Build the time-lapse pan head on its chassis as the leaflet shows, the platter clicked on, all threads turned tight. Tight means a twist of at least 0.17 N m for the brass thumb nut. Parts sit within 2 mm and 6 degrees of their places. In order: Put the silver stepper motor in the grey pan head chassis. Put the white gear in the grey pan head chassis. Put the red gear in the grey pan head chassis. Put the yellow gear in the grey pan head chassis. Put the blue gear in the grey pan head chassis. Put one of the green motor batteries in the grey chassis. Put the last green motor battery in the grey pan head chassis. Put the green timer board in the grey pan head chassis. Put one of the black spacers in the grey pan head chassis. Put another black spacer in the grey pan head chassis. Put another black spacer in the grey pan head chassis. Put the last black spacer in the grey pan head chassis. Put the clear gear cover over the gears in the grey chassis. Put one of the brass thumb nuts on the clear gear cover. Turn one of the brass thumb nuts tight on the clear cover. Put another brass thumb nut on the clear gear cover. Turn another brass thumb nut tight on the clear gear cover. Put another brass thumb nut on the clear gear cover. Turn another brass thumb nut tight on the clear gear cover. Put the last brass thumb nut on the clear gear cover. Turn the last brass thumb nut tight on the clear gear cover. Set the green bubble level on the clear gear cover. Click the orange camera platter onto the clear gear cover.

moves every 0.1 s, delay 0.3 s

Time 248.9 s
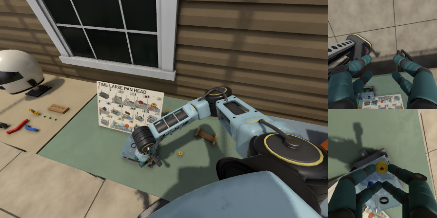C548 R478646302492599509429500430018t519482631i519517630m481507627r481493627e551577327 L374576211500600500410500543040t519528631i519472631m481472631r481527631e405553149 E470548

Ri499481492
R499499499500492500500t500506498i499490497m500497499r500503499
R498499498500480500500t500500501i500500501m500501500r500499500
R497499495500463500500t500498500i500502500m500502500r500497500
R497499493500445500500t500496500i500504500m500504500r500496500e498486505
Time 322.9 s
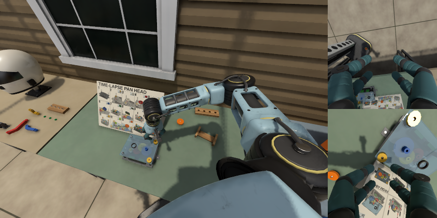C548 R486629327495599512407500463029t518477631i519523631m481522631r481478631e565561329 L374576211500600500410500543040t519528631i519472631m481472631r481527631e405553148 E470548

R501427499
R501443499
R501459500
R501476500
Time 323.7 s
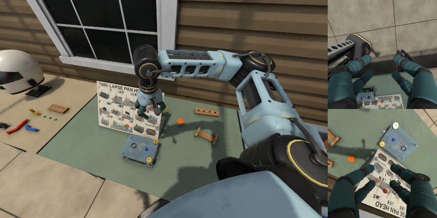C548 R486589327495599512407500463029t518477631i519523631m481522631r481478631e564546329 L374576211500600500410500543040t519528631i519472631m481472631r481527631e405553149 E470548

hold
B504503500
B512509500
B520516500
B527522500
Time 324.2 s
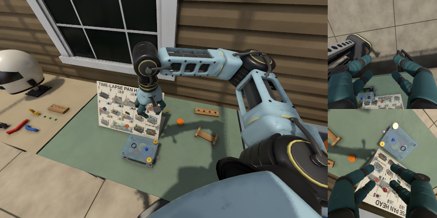C548 R486589327496599512407500463029t518477631i519523631m481522631r481478631e563546330 L374576211500600500410500543040t519528631i519472631m481472631r481527631e405553149 E470548

B534528499
B540533499
B545537500
B549539500
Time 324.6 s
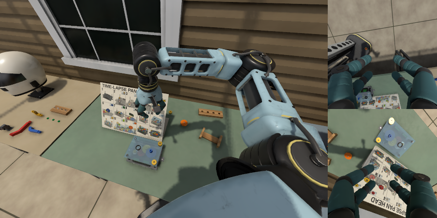C548 R486589328495599512407500463029t518477631i519523631m481522631r481478631e563546330 L374576211500600500410499543040t519528631i519472631m481472631r481527631e404553149 E470548

B551541499
B552542499
B552542500
B551541500
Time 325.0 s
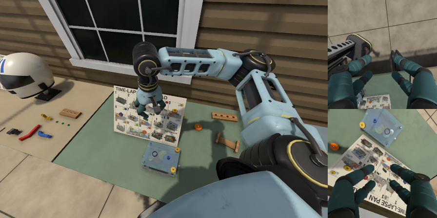C548 R486589328496599512407500463029t518477631i519523631m481522631r481478631e560546331 L374576211500600500410500543040t519528631i519472631m481472631r481527631e402553150 E470548

B548538499
B544535499
B538531500
B532526500
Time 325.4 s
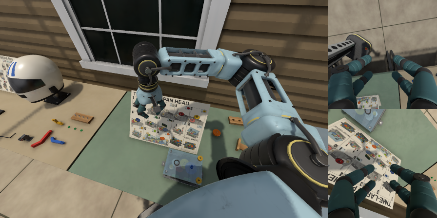C548 R486589327496599512407500463029t518477631i519523631m481522631r481478631e565546329 L374577211500600500410500543040t519528631i519472631m481472631r481527631e406553148 E470548

B525520500
B518514500
B509507500
hold
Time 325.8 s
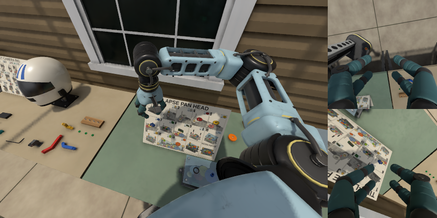C548 R487589327496599512407500463029t518477631i519523631m481522631r481478631e566546329 L375577211500600500410500543040t519528631i519472631m481472631r481527631e407553148 E470548

hold
hold
hold
hold
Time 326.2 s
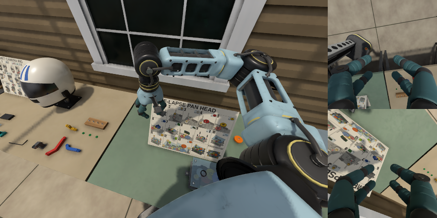C548 R487589327496599512407500463029t518477631i519523631m481522631r481478631e565546329 L375576211500600500410500543040t519528631i519472631m481472631r481527631e407553148 E470548

hold
hold
hold
hold
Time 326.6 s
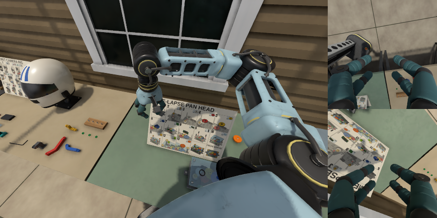C548 R486589327496599512407500463029t518477631i519523631m481522631r481478631e564546329 L374576211500600500410500543040t519528631i519472631m481472631r481527631e406553148 E470548

hold
hold
R503498504500496500500t500497500i500503500m500503500r500496500
R507496509500490500500
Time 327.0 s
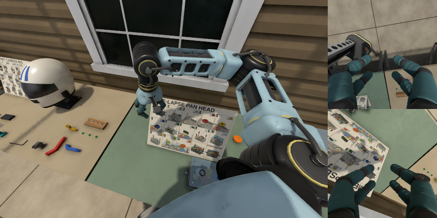C548 R486589327496599512407500463029t518477631i519523631m481522631r481478631e564546329 L374576211500600500410500543040t519528631i519472631m481472631r481527631e405553149 E470548

R513493518500480500500r500497500
R519490527500471500500
R524486536500461501500
R529483543500453501500
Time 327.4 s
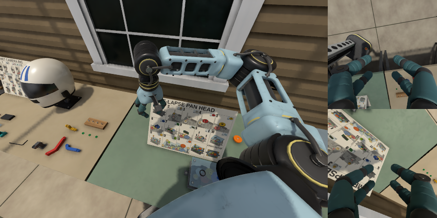C548 R488588330495599511411500454035t518475631i519525631m481525631r481475631e566546329 L374576211500600500410500543040t519528631i519472631m481472631r481527631e406553149 E470548

R533483547500448500500
R535484549500445500500
R537489549500444500500
R537495548501444501500
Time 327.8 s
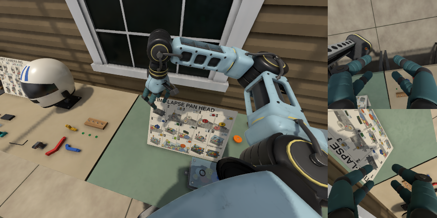C548 R495584341490599507438500421035t518474631i519526631m481525631r481475631e575547326 L374576211500600500410500543040t519528631i519472631m481472631r481527631e405553149 E470548

R537506545501444501500
R536517542501444501500
R535531538501444500500e503506498
R534541535502444500500
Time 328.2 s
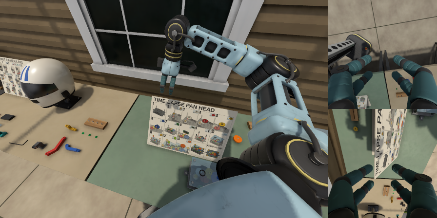C548 R507580358487599499498499400035t518474631i519526631m481525631r481475631e579549324 L374576211500600500410500543040t519528631i519472631m481472631r481527631e405553148 E470548

R533548533502444500500
R532552531502445500500
R531555529501448500500
R529555527501452500500
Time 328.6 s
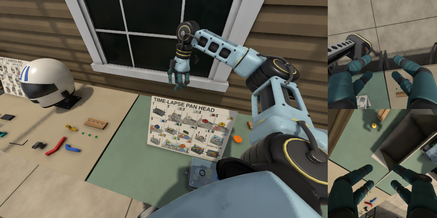C548 R519593372490599491565500424035t518474631i519526631m481525631r481475631e579551324 L374576211500600500410500543040t519528631i519472631m481472631r481527631e405553148 E470548

R524555523501460500500
R518553518502469500500
R511552511502481500500
R506551505502489500500
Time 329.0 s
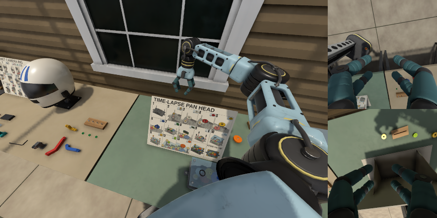C548 R528609381495599487594500466035t518474631i519526631m481525631r481475631e575556326 L374576211500600500410500543040t519528631i519472631m481472631r481527631e405553148 E470548

R503550501
R501550500
R500550499
R500549499
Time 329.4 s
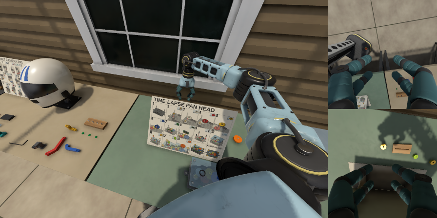C548 R532626384498599487599500488035t518474631i519526631m481525631r481475631e572562326 L374576211500600500410500543040t519528631i519472631m481472631r481527631e405553148 E470548

R500544499
R500537499
R501528499
R500519498
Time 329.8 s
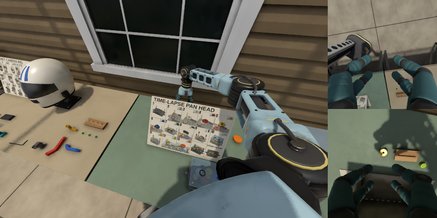C548 R532643385498599487599500489035t518474631i519526631m481525631r481475631e567568327 L374576211500600500410500543040t519528631i519472631m481472631r481527631e405553148 E470548

hold
R500504499
hold
hold
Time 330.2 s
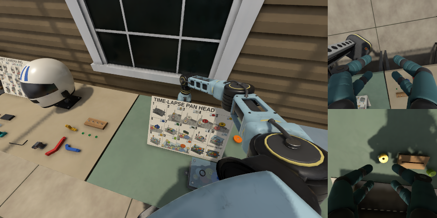C548 R532652385498599488599500489035t518474631i519526631m481525631r481475631e565572326 L374576211500600500410500543040t519528631i519472631m481472631r481527631e405553148 E470548

hold
R501506498
R502514498
R502523497
R502529497500500499500
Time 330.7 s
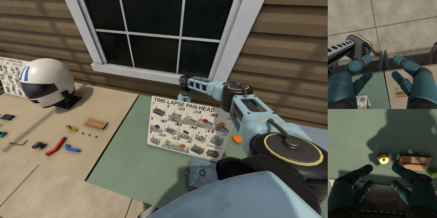C548 R532653385498599488599500489035t518474631i519526631m481525631r481475631e565572326 L374576211500600500410500543040t519528631i519472631m481472631r481527631e405553148 E470548

R501525498
R501518498
R500509499
R500504499
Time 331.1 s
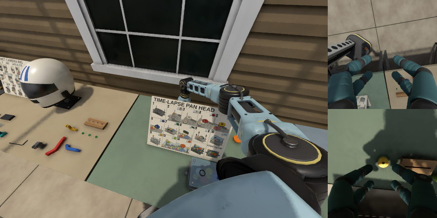C548 R532660384499599488599500489035t518474631i519526631m481525631r481475631e560576326 L374576211500600500410500543040t519528631i519472631m481472631r481527631e405553148 E470548

hold
Rt500506500i500494500m500495500r500506500
Rt500510500r500510500
Rt500505500i500494500m500495500r500505500
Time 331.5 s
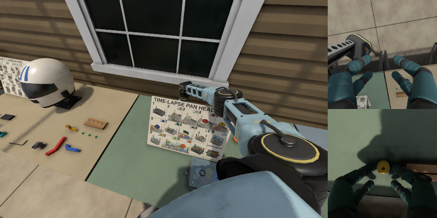C548 R532664384499599488599499489035t518474631i519526631m481525631r481475631e559578326 L374576211500600500410500543040t519528631i519472631m481472631r481527631e405553148 E470548

Rt500505500i500494500m500495500r500505500
Ri500495500m500495500r500503500
Rt500502499i500496499m500497499r500503499
Rt500506498i500489496m500491497r500509497
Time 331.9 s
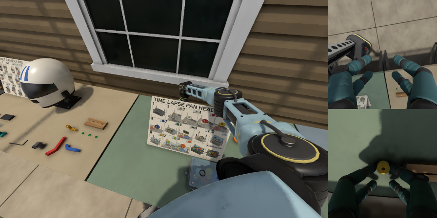C548 R532664384499599488599499489023t518482631i519520631m481521631r481481631e559578326 L374576211500600500410500543040t519528631i519472631m481472631r481527631e405553148 E470548

Rt500511495i500482492m500485493r500516493
Rt500513495i500480491m500484493r500517493
Rt500514495i500480492m500488495
Rm500493497
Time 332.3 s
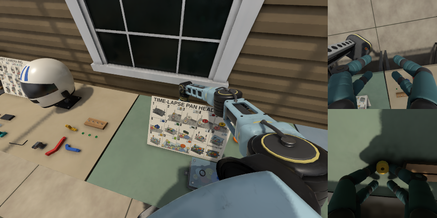C548 R532664384499599488599499489019t518483631i519518631m481514630r481487630e559578326 L374576211500600500410500543040t519528631i519472631m481472631r481527631e405553148 E470548

hold
hold
R501495499
R501489499
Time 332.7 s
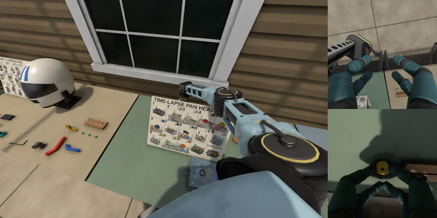C548 R532664384499599488599499489017t518484630i519518631m481507627r481495627e559578326 L374576211500600500410500543040t519528631i519472631m481472631r481527631e405553148 E470548

R501479499
R501470499
R501463499
R501461499
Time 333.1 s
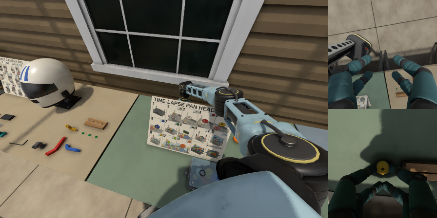C548 R532661384499599488599499489017t518484630i519518631m481507627r481495627e561576326 L374576211500600500410500543040t519528631i519472631m481472631r481527631e405553148 E470548

R500466499
R500475499
R500485499
hold
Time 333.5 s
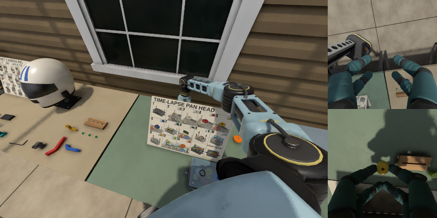C548 R532650384499599489599499489017t518484630i519518631m481507627r481495627e567570326 L374576211500600500410500543040t519528631i519472631m481472631r481527631e405553148 E470548

R501497499
hold
hold
hold
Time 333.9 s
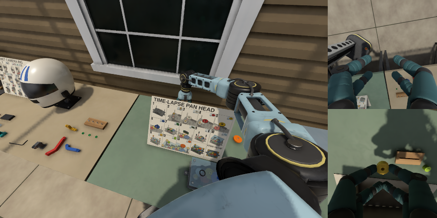C548 R532645384499599488599499489017t518484630i519518631m481507627r481495627e568569326 L374576211500600500410500543040t519528631i519472631m481472631r481527631e405553148 E470548

B498498500
B492492500
B484483500
B475475500
B468468500
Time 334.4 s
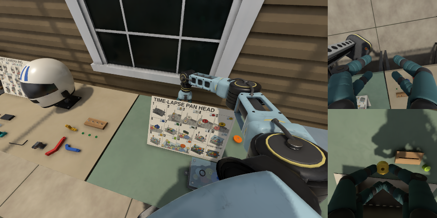C548 R533645384500599488599499489017t518484630i519518631m481507627r481495627e570569326 L374577211500600500410500543040t519528631i519472631m481472631r481527631e407553148 E470548

B462462500
B458457500
B456455501
B455454501
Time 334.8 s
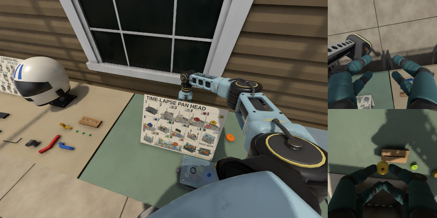C548 R533645384499599488599499489017t518484630i519518631m481507627r481495627e570569326 L375576211500600500410500543040t519528631i519472631m481472631r481527631e406553148 E470548

B456455500
B459458500
B464463500
B470469500
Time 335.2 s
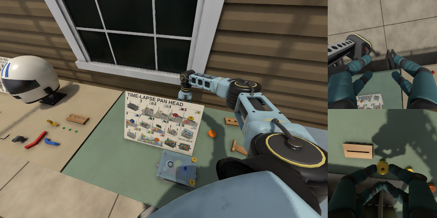C548 R532645384499599488599499489017t518484630i519518631m481507627r481495627e572569325 L374576211500600500410500543040t519528631i519472631m481472631r481527631e409553147 E470548

B477477500
B485485500
B493493500
hold
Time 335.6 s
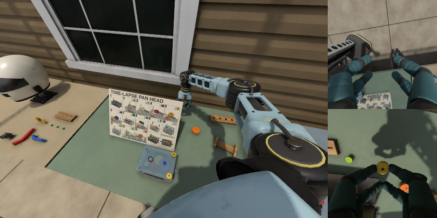C548 R532645384499599488599500489017t518484630i519518631m481507627r481495627e568569326 L373576211499600500410499543040t519528631i519472631m481472631r481527631e405553148 E470548

hold
hold
hold
hold
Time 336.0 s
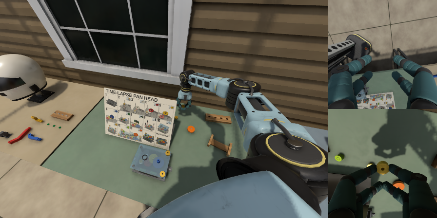C548 R532645384499599488599499489017t518484630i519518631m481507627r481495627e568569326 L374576211500600500410500543040t519528631i519472631m481472631r481527631e405553148 E470548

hold
hold
hold
R501496496500499500500
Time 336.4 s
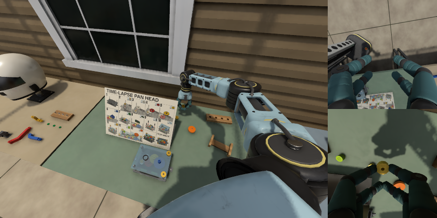C548 R532645384499599488599500489017t518484630i519518631m481507627r481495627e568569326 L374576211500600500410500543040t519528631i519472631m481472631r481527631e405553148 E470548

R503493491500496500500
R506489481500491500500
R509486470500486500500
R513484455500479500500
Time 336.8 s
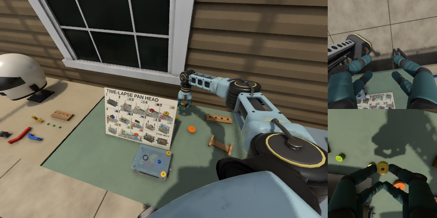C548 R533645383499599488599499490017t518484630i519518631m481507627r481495627e570568326 L374576211500600500410500543040t519528631i519472631m481472631r481527631e406553148 E470548

R516484443500473500500
R519485433499467501500
R520485428498465500500
R520486425498463500500
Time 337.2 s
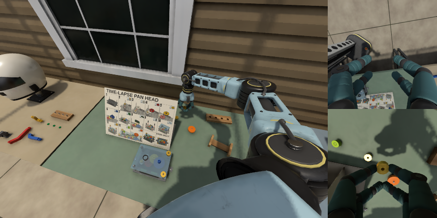C548 R535640373502599489600499507017t518484630i519518631m481507627r481495627e583564320 L374576211500600500410500543040t519528631i519472631m481472631r481527631e405553148 E470548

R519487425498463500500
R513488429498463500500
R504490434498463500500
R489494442498463500500
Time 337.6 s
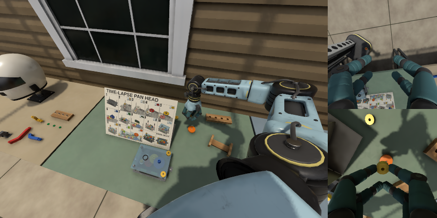C548 R541636350506599491589499546017t518484630i519518631m481507627r481495627e598558309 L374576211500600500410500543040t519528631i519472631m481472631r481527631e405553149 E470548

R474498450498463500500t501512496i500479491
R457502459498463500500
R445505466498463500500
R436507471499463500500e449526544
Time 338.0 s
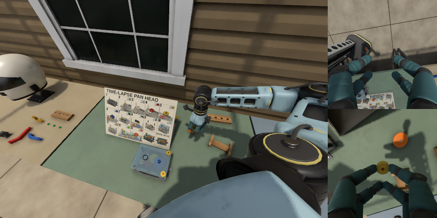C548 R541633329510599494562499579017t518484630i519518631m481507627r481495627e603556304 L374576211500600500410500543040t519528631i519472631m481472631r481527631e405553149 E470548

R432508473499463500500
R430508473500463500500t500511496i500481492m500494498r500506498
R429507473500463501500
R429507472500464501500m500495498r500505498
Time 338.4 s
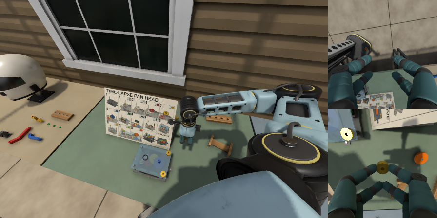C548 R520635316513599498517500598018t519484631i519518631m481507627r481495627e588565317 L374576211500600500410500543040t519528631i519472631m481472631r481527631e405553149 E470548

R429507472500464501500i500482492
R429508472499464501500t500510496i500483493m500497498r500504498
R430507473499464502500t500509497i500484494m500497499r500503499
R437506476500468502500m500498499r500502499
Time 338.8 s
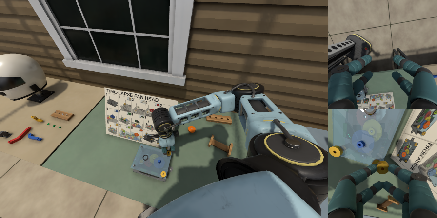C548 R496638308513599503475500597018t519484631i519518631m481507627r481495627e562573327 L374576211500600500410500543040t519528631i519472631m481472631r481527631e405553149 E470548

R446505479500472502500m500497499r500503499
R460504484500479501500
R472503489500486501500
R485501495500492502500
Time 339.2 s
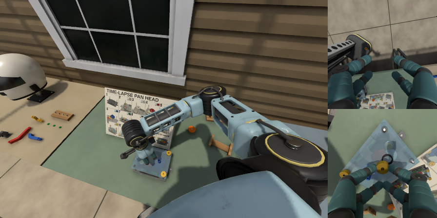C548 R477640300511599507444501583018t519484631i519518631m481508627r481494627e538576326 L374576211500600500410500543040t519528631i519472631m481472631r481527631e406553149 E470548

R494500498i501485494m500498499r500502498
Rt499508497i501486495r500502499
Ri501486495r500501499
Rt500509497i501485494m500497499r500503499
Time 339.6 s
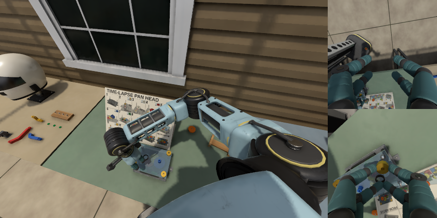C548 R467641297509599509431500572018t519484631i519518631m481508627r481494628e531577325 L374576211500600500410500543040t519528631i519472631m481472631r481527631e406553149 E470548

Rt500510496i501483493m500496498r500504498
R501501499t500511496i501482493m500495498r500505497
R501503499i501482493
R501506498500500499500i501482492m500494497r500505497
